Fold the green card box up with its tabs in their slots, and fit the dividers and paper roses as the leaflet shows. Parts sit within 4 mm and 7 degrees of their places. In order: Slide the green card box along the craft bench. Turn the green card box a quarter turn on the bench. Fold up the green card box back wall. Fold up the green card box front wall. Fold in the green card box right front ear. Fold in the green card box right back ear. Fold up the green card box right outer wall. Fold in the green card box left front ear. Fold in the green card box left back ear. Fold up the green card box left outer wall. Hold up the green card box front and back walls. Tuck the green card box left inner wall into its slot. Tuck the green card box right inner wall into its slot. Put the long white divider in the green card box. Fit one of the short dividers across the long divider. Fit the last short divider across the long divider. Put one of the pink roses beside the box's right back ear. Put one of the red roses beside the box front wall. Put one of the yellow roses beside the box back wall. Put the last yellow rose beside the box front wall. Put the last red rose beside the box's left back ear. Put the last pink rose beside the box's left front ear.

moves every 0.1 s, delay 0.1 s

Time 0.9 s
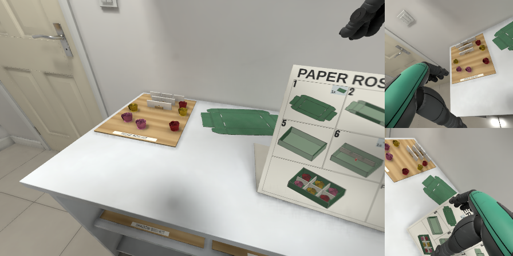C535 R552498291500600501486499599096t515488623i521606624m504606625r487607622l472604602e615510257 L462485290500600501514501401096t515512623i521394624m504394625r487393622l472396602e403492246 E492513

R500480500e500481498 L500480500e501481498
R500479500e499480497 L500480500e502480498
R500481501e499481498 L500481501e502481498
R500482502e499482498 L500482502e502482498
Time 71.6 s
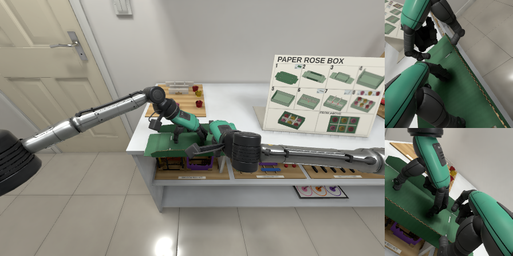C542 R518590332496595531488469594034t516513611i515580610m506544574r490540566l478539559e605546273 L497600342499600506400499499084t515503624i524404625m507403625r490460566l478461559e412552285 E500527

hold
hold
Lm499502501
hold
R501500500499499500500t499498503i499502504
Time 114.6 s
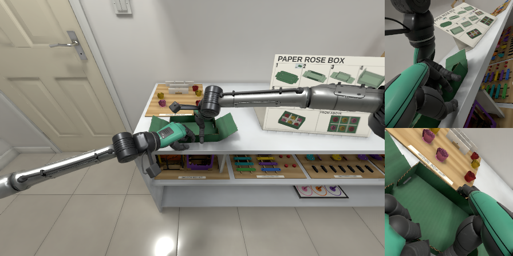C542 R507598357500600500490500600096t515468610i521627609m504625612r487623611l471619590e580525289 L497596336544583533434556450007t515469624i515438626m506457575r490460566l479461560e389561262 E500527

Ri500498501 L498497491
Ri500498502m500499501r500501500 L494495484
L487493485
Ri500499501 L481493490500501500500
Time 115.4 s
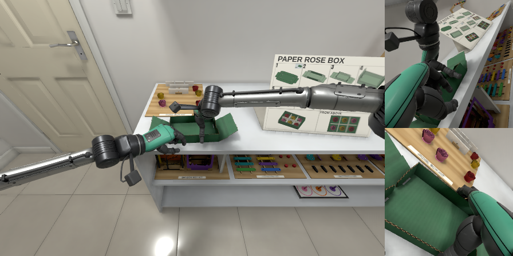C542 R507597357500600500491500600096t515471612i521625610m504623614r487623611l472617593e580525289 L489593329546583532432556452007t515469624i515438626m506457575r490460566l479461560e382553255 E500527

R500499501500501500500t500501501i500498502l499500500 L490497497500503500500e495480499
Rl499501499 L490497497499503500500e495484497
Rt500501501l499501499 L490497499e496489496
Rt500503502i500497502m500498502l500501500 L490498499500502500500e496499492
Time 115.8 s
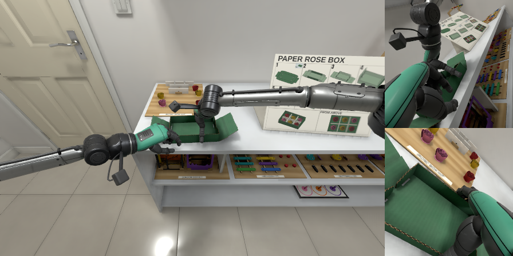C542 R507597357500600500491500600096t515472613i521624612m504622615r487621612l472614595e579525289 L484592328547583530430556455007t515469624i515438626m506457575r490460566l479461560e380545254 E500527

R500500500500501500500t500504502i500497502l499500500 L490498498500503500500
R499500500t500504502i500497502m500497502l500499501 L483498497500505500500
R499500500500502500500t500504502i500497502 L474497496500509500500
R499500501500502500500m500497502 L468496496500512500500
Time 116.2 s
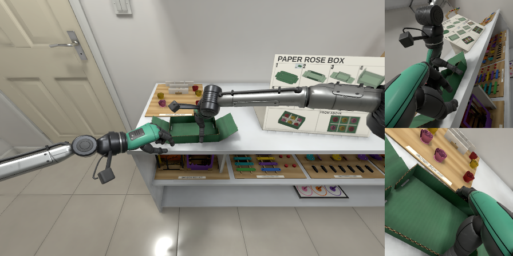C542 R506597357500600500493500600096t515474615i521623613m504620616r487621612l472614595e579525289 L477591327548583527428556459007t515469624i515438626m506457575r490460566l479461560e378548249 E500527

R498501502500503500500t501503502i499497502l500499501 L464496502500514500500
R498501502500503500500t502503502i499497502l500499501 L458498513500517500500
R498501502499503500500t502503502m500498501l500498501 L455500523500518500500
R498501503499504500500t501504502i500497502 L455502531500518500500
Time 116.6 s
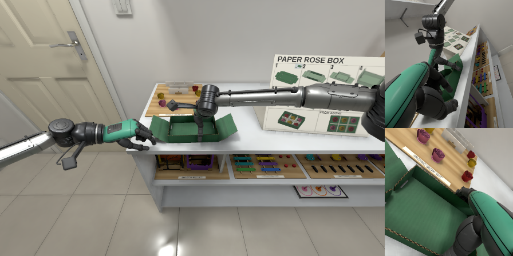C542 R506597358500600500497500600096t515476616i521621614m504619618r487621612l472613596e578526290 L461590330553583516421556476007t515469624i515438626m506457575r490460566l479461560e377551245 E500527

Ri500497502m500497501l500499501 L459501537499516500500
R499502502500502500500i500497502l500499501 L464500541499513501500e531508549
R499502501500502500500t500504502l500498502 L477501544499506504500e533500547
Ri500497502m500498501 L494505545499496508500e529497538
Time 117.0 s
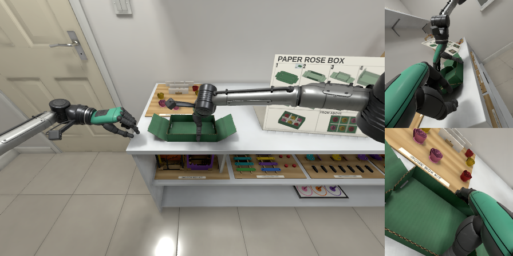C542 R505597359500600500501500600096t515476616i521620615m504617618r487621612l472612597e576526290 L444590345556582505418557493007t515469624i515438626m506457575r490460566l479461560e387557261 E500527

Rt501504502 L510507537499493508500e522496526
L519508523499495506500
L517506511500497504500
L509502504
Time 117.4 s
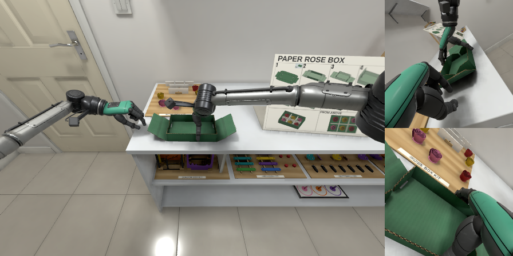C542 R505597359500600501501499600096t514477617i521620615m504617619r487621612l472611597e576526290 L448593358549587507414549487007t515469624i515438626m506457575r490460566l479461560e397556273 E500527

L502500501500499501500
R500502500l500498501
Ri500497501
hold
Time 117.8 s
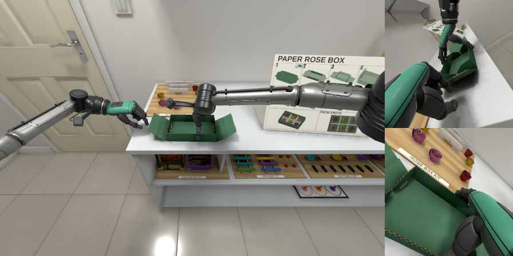C542 R505597359500600501501499600096t515477617i521620616m504617619r487621612l472611598e576526291 L449593359548587508414548486007t515469624i515438626m506457575r490460566l479461560e397556273 E500527

L503500501500501500500t500502500i500498500
Rl499498502 L512500504500503500500
L521498507500505500500t500502500
L524493505500506500500
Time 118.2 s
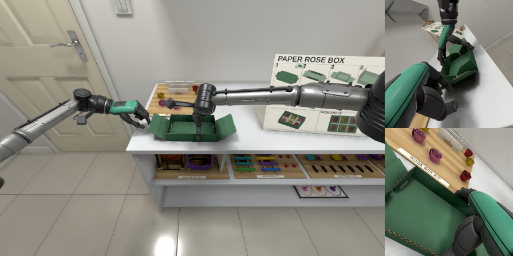C542 R505597359500600501501499600096t514477617i521619615m504617619r487621612l471611598e576526291 L452593360548587506413549489008t515470624i516438625m506457575r490460566l479461560e399556275 E500527

Rt502504502l501497502 L525490502500506501500i499496500
R498502499m500498501 L526491501500506502500i499494501
L524488502500505502500i499497500
L522489501500505502500i500499500
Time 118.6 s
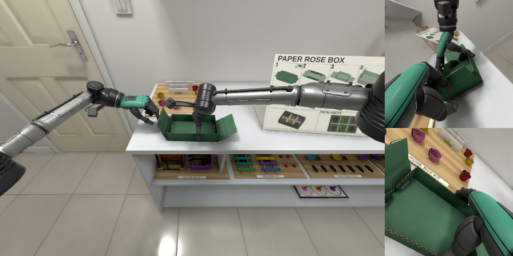C542 R505597359500600501501499600096t515477617i521619615m504617619r487621612l471610598e576526290 L463588361548588502412548497010t515471624i515436625m506457575r490460566l479461560e406554280 E500527

L519491501500505503500
L518495500500503504500
L517499499500501504500e504494504
L514502500500500504500
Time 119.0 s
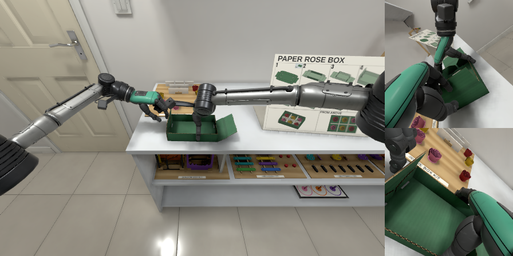C542 R505597359500600501501499600096t515477617i521619615m504617619r487621612l471610599e576526290 L471586361543590499410543501010t515471624i516436625m506457575r490460566l479461560e411552284 E500527

L511504500500500504500i499498501
Rt500504502 L509505500500500504500
Ri500497502 L506505500500500503500i499496501
hold
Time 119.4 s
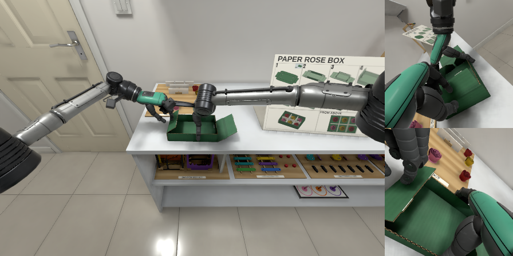C542 R505597359500600501501499600096t514477617i521619615m504617619r487621612l471610599e576526291 L475587361538593499407538502009t515471624i515438625m506457574r490460566l479461560e412551285 E500527

Rt501505502 L501502500i499495501
hold
Rl502498501 Li499495501
hold
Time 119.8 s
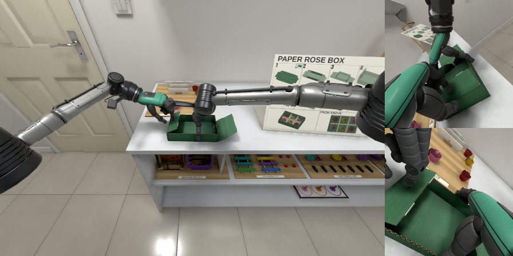C542 R505597359500600501502499600096t514478617i521619616m504617619r487621612l471610599e576526291 L475588361537593499407537502010t515471624i515436625m506457575r490460566l479461560e413551286 E500527

L501501501i499496501
Rl501498501 L505504501500501500500i499496501
Rl500498501 L508506501500502501500
L508506500500501505500
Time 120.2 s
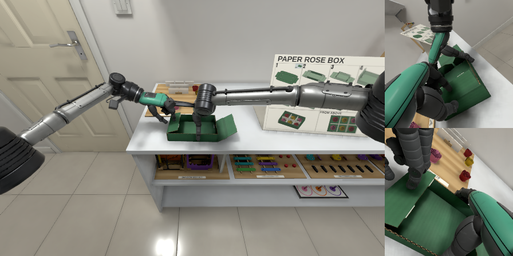C542 R505597359500600501501499600096t514478617i521619616m504617619r487621612l472609598e576526291 L477589361537593499407538503011t515471624i515434626m506457575r490460566l479461560e414551286 E500527

Rt501504501 L505506500500500510500
Rt501503501 L503507500501500514500i500499500
L503508500501500516500i500501500
L504509499500500517500
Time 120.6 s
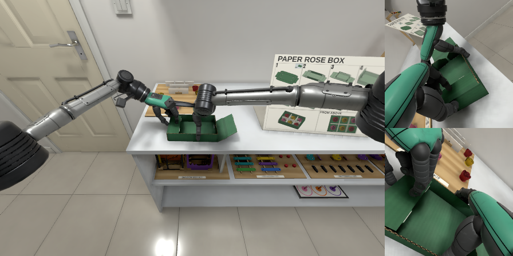C542 R505597359500600501501499600096t515478617i521619616m504617619r487621612l471609598e576526291 L478592361522598499402522503012t515472624i515433626m506457575r490460566l479461560e416549288 E500527

L504510499500500518500i500501499
L504511500501500518500i500501499e512486506
L504510500501500518500
L503507501501500515500i500501500
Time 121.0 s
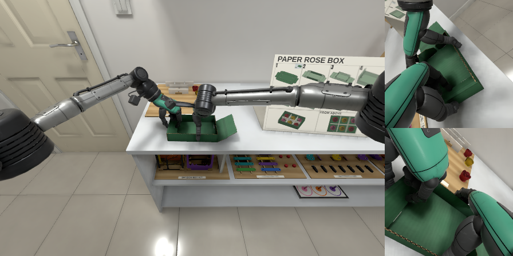C542 R505597359500600501501499600096t515478617i521619616m504617619r487621612l471609598e576526291 L479596361495600500400495503012t515472624i515435625m506457575r490460566l479461560e420544290 E500527

L502505501501500510500t500494499i501505499m500500498r500500499l500500499
L500502501500500505500t501489497i502510497m500500497r500500497l501500497
Lt501482495i502515496m500500497
L499500500t503473490i504523491m500500497r500500497l501500497
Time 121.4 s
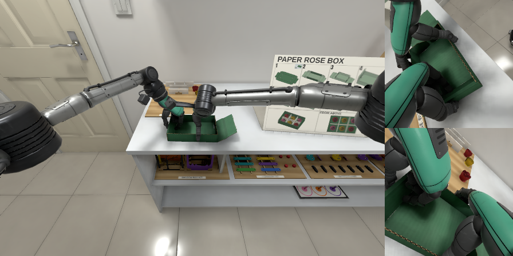C542 R505597359500600501501499600096t515478617i521619616m504617619r487621612l471609598e576526291 L478598361482598500402482503008t516470624i516440624m506456572r490460564l479461558e425541292 E500527

L498500500t503468486i504525488m500500497r500500497l500500498
L497500500m500500497l500500498
Rt500503501i501498501 L497500500t503469486i503525488m500500497r500500497l500499498
Li502520490m500500497l501499498
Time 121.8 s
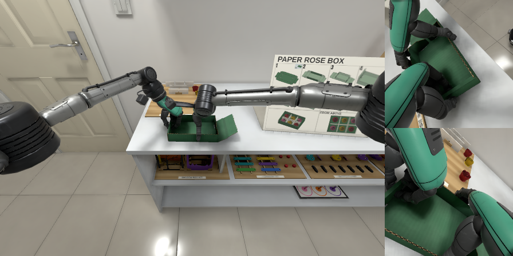C542 R505597359500600501501499600096t514478617i520619616m503617619r487621612l471609598e576526291 L477598361482598500402482503000t516462622i519448622m506456569r490460561l479461555e424542292 E500527

Lt503473487m500500497r500499497l500499498
Lm500500497l500499498
Lm500500497
Lm500499498r500499499l500499498
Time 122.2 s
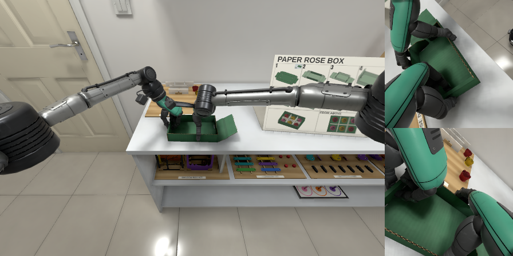C542 R505597359500600501502499600096t514479617i521619616m503617619r487621612l471609598e576526291 L477598361483598500402483503000t516462622i517447623m506456565r490459558l478459552e424542292 E500527

L501499500
hold
Lt504472486m500499499r499499499
hold
L500501500
L500503500
hold
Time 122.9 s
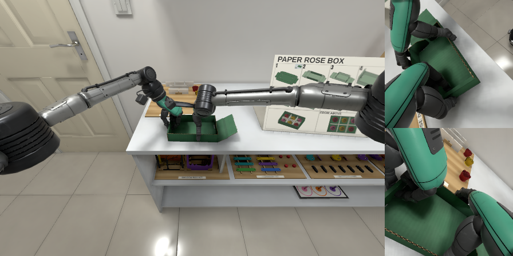C542 R505597359500600501502499600096t514479617i521619616m503617619r487621612l471609598e576526291 L477598361483599500402483503000t516462622i517447623m506455562r490458556l478458551e424542292 E500527

hold
Lt504475489i503519491r500499499
L500502500500500500500t503482493i502513494
L499502500500500499500t501494498i501505498r500499500
L499501500500500498500t500500499i500499500r500501500
L499495500500500494500t500501500
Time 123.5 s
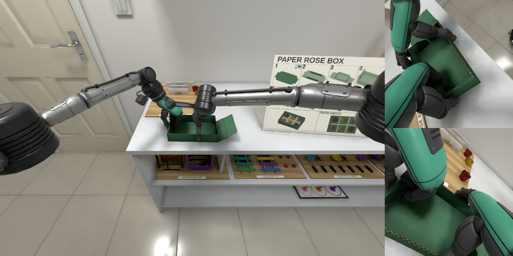C542 R505597359500600501502499600096t514479617i521619616m503617619r487621612l471609598e575526291 L477598361484599501401484503000t516463623i517447623m506455562r490457556l478458551e424542292 E500527

L498488500499500490500t500499500
L498481500499500487500t500499500i500500499
L497478500500500486500t500501499i500497500
L498475501500500486500t500510500i499488501m500501504r500502502l500501503
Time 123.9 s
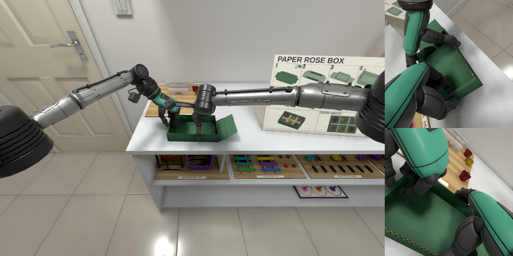C542 R505597359500600501502499600096t514479617i521619616m503617619r487621612l471609598e576526291 L477593361497600500400497503001t516465623i517445623m506455562r490458556l478458551e420543290 E500527

L499476501499500488500t499511501i498487502m500500505r500501506
L499486501499500493500i498491502m500501504r500501505l501502506
Li499496501m500500506l500501503
L500500500t500501501i499498501m500500504r500499504
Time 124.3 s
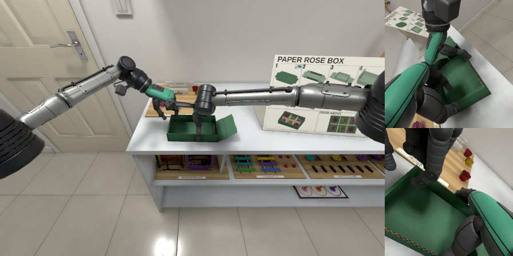C542 R505597359500600501502499600096t514479617i521619616m504617619r487621612l471609598e576526291 L477584361513599500401513503017t515475624i516432625m506455567r490460561l478460554e417543289 E500527

Lm500499503r500500504l500500502
Ri500498501 L499501500m500500502r500499503
Rt500501500i500499500m500499500l500500501 L490505499500500502500r500500502e494498498
Rt500499500i500501500m500501500r500501500l500501500 L482510498500499503500m500500502l501500502e489498496
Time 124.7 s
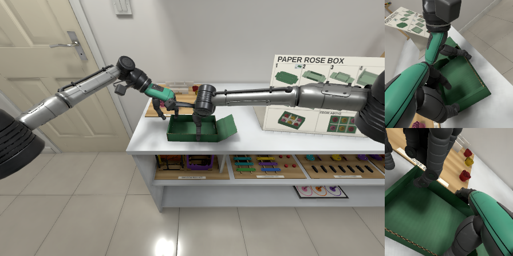C542 R505597359500600501502499600096t514479617i521619616m504617619r487621612l471609598e575526291 L477584361514599499401514503019t515477625i515430626m506455571r490459565l478460557e417543289 E500527

Rt498498499i500502499m500501499r500502499l500501499 L485511498500499503500m500500502
R500500500t500497498i500502498m500502498r500503498l500501499 L493509499500500503500
R503489502499500500500t500497498i500502498m500503498r500503497l500502498 L499508500m500501501l500501501
R507477503t498498499m500502499l500502498 L501507500
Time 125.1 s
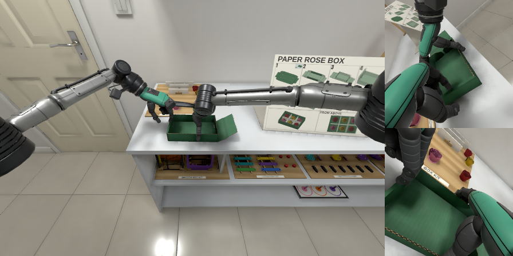C542 R505597359500600501502499600096t514477616i520622614m503619618r487623611l471610598e576526291 L471588361509600500400509502019t515476625i515430626m507456573r490459566l479460559e414543287 E500527

R513470501499495500500t500492495i500506495m500508494r500506494l499511490e516485492
R517470497499488500500t501496498i500501499m500503497r500502499l499510491e523485489 L500503499
R517476495500484500500t502497498i500499501r500499501
R517484494500483500500t501502502m501496503r500498502l500500499 L500501500
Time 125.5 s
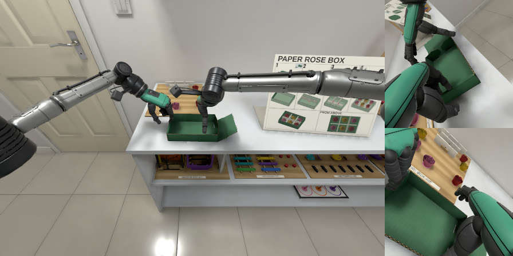C542 R510585359500600500493500600096t514470612i521626610m503625613r487628607l472616593e582520287 L471590361509600500400509503018t515476625i515430625m507457574r490459566l478461560e414544287 E500527

R518490495500483501500t501503502i501495504m501495503r500495504l500499501 L500497500
R519491497500483501500t500505503i501494504m500495504r500492506l500497502 L501491500t500502500i500497500
R520493498500483501500t500503501i500494504m500495503r500495504l500497502 L503484500
R521494498501483501500t500503502i500493505m500496503r500494505l500496504 L507481500
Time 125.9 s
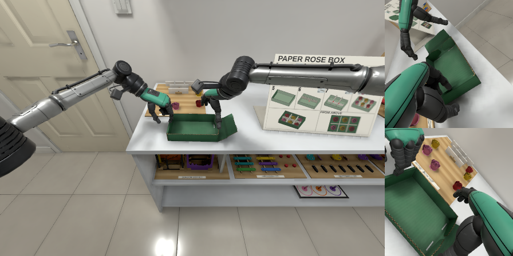C542 R518580357500600500468500595096t515473614i521620615m504620617r487622612l472614595e593520281 L471588360509600499400509502019t515477625i515430626m507457574r490459566l478461560e414543287 E500527

R521494498502482501500t500508505i500496503m500495503r500495503l499496503e520505486 L513487500500495500500t500506500i500494500
R521494499503482502500t500510506i500494504m500494504r500493505l499495503e518506487 L519495500500490501500t500502500i500498500
R521496500503483503500t500509505i500495503m500490505r500494503l500495504e517508487 L520499500501487502500t500507500i500494500
R521498499503483503500t500507504i500493505m500494504r500493504l500496503e515512489 L520501501501484502500t500502500i500499500
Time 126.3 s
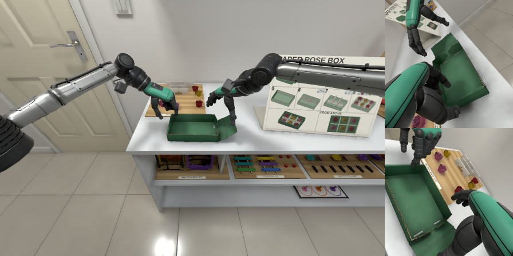C542 R527577357497600503444496582096t515481620i521614620m504613621r487615617l472608600e602523276 L477583361508600500400508495026t515481625i515424625m507457574r490459566l478461560e414541288 E500527

R522497499503483503500t500504502i500494503m500496502r500494503 L519500501501483502500t500507500i500494500
R523500498503484503500t500505502i500492503m500496501r500493502l500497502 L517501499501483502500t500501500i500499500
R525500498504484503500t500505501i500493502m500495500r500495501 L516500500501482502500t500506500i500494500e496490498
R527501497504483504500t500503501i500496500r500495500l500497502 L516501500501482502500t500502500i500498500e499488500
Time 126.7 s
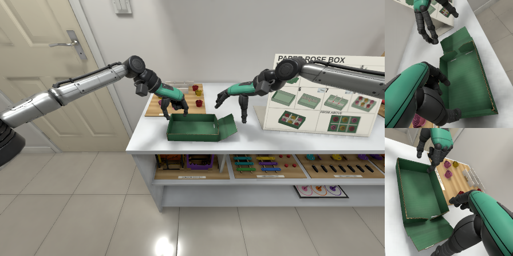C542 R536576356492599507425489566096t515488623i521603625m504606625r487607621l472603603e608528270 L485583361504600503404505471033t515486625i515420626m507457574r490459566l478461560e412539287 E500527

R528504496504483506500t500503500i500500499m500495500r500494500l500497502 L515502500501483502500t500507500i500493500
R528508495503484507500t500503501r500496500 L513507500501484502500t500511500i500490500
R529510495503485507500t500503500i500504498 L508517500501490501500i500490500
R530511494503485508500t500505500i500501498m500496500r500497500l500498501 L503528499
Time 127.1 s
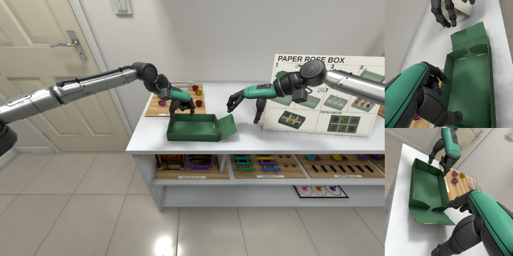C542 R548578355481598509413479544089t515493624i521595627m504600625r487600621l472599605e613535266 L491585361500600504415502447044t514493625i515413626m507457574r490459566l478461560e412535287 E500527

R527512494503486508500i500497498m500494500r500494500l500496502 L500530499
R523510494502488507500t500504500i500508498r500494500 L500525499
R513506496501492504500t500503500i500504499m500498500 L499521499e501506500
R504502499t500514501i500495501m500496501 L499518499
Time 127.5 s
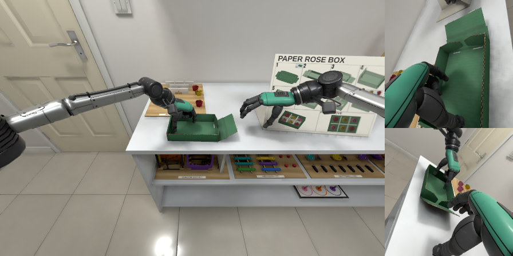C542 R559582352468594508409467525082t515498624i521596626m504594625r487594621l472595607e614542264 L492597361499600505417502445053t514500625i515407626m507457574r490459566l478461560e413540287 E500527

Rt500502500i500494500m500499500 L499510500
Rt500501500i500500499m500499500 Lt501499500
Rt500509500i500503500m500497500 Lt501499500
Rt500497499i500505498m499500500 Lt502499500
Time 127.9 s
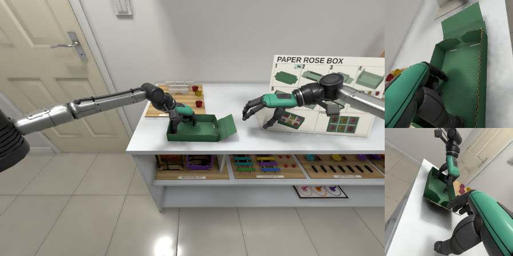C542 R561583352467594508409466522074t515504625i521594627m504592625r487593621l472594607e613543265 L492600362499600505417502445054t514501624i515407626m507457574r490459566l478461560e414541288 E500527

Ri500500499m500501500 Lt502498500
hold
Rt500497500i500496500
R500500502 Lt502497501
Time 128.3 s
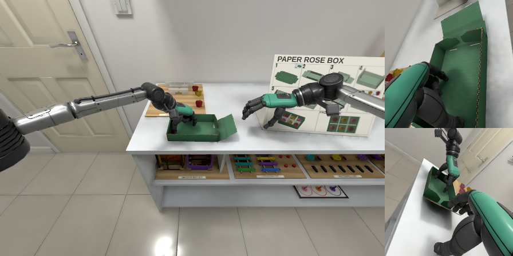C542 R560583352467594508409466522076t515502624i521595626m504592625r487593621l472594607e613543265 L492600362498600505417501445055t514501624i515406626m507457574r490459566l478461560e414540288 E500527

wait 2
R499500501 L498509499t502497501
hold
Ri500501500m500499500
Rt500497500i499504500m500488499r500492500l500498501 Lt503497501
